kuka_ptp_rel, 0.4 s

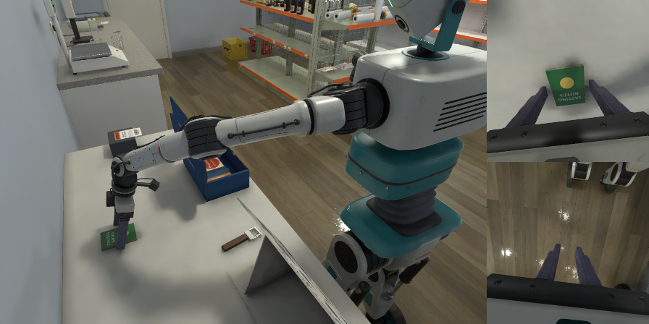R joints 83 42 -90 112 -96 89 -109, 410 -159 928, -1 -1 -100, 1 100 -1, 34. L joints 66 76 -106 43 99 -50 62, 330 796 797, 0 31 -95, -100 0 0, 94. Torso joints 405. Base. Camera -416 687 1522, 75 -33 -58, -41 -91 -1

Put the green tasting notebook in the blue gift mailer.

L: PTP_REL {A1 -0.07, A2 0.09, A3 0.04, A4 0.06, A5 0.03, A6 0.06, A7 -0.04}
L: GRIP(85.8)
